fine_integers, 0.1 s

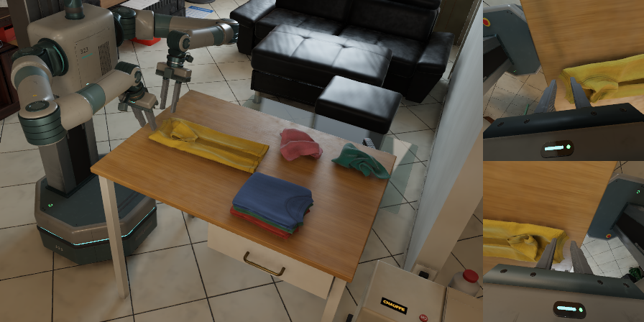R 413 -79 820, -1 34 -94, -100 -3 0, 36. L 404 62 816, 1 -34 -94, 100 3 0, 36. Base. Camera 1258 -1150 1728, -31 72 -62, 89 45 7
41340,-7917,81994,-20657,19974,3646,3587,40353,6175,81615,19968,20608,-3515,3563,0,0,0

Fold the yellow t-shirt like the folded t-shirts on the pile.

41266,-7454,80414,-20652,19965,3659,3587,40323,5654,80034,19957,20614,-3528,3563,1,0,0
